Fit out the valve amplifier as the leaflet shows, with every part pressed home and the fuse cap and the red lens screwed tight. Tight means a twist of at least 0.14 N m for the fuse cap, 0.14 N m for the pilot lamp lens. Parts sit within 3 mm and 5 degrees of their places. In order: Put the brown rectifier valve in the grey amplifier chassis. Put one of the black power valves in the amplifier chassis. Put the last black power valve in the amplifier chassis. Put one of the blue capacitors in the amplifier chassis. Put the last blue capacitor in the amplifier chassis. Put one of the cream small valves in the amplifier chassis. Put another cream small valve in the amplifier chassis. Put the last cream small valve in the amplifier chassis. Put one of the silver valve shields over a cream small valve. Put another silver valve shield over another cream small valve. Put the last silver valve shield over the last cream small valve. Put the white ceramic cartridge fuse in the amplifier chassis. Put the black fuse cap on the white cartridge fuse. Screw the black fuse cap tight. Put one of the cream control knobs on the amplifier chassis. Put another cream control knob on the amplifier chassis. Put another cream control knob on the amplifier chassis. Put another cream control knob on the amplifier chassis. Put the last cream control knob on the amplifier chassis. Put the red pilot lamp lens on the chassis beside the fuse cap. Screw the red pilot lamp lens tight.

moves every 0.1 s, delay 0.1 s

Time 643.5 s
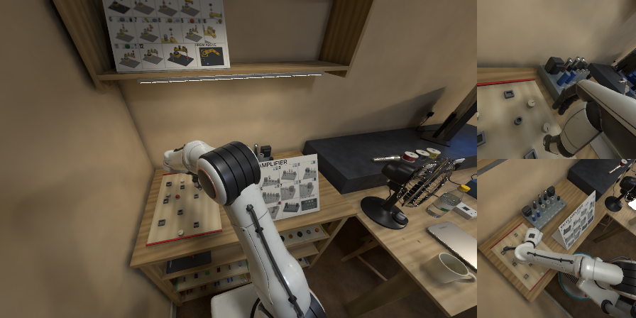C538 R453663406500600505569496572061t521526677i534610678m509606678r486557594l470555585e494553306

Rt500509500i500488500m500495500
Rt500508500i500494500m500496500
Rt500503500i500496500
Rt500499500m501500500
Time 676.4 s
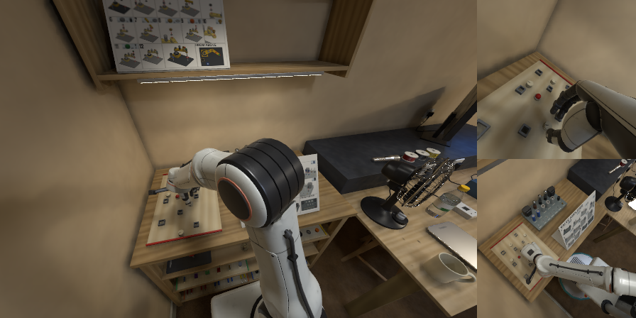C538 R434665381501600500478500597034t521539676i534594678m508594677r486557594l470555585e506541289

R502499500500483501500
R501498500500485501500
R501499500499487500500
R501499500499489500500
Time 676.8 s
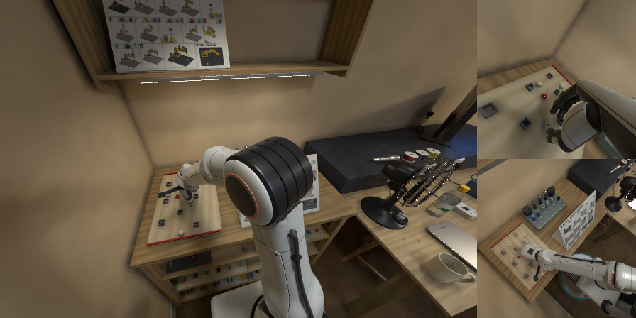C538 R434665380501600501452500588034t521539676i534594678m508594677r486557594l470555585e508541289

R502500500500490501500
R501500499500489501500
R502500499500489501500
R501499499500490501500
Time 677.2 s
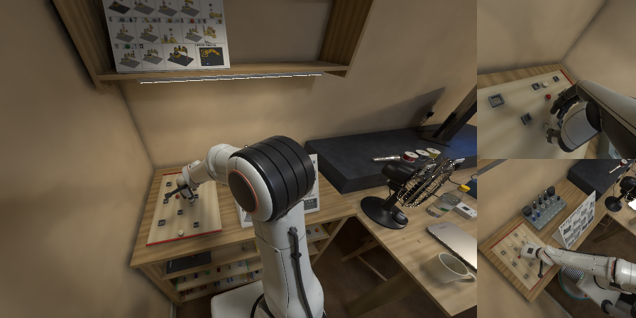C538 R434665381501600501438500578034t521539676i534594678m508594677r486557594l470555585e509541291

R501499499499489500500
R501499500499487500500
R500499500500486501500
R501499499500485501500
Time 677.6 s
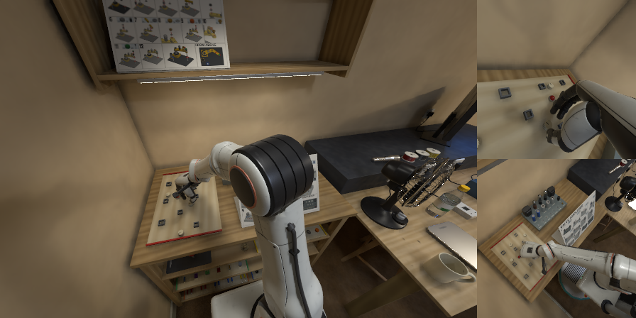C538 R435665381501600501425500566034t521539676i534594678m508594677r486557594l470555585e510541293

R501500499499484501500
R501500500499483501500
R501500500500484501500
R501501500500486500500
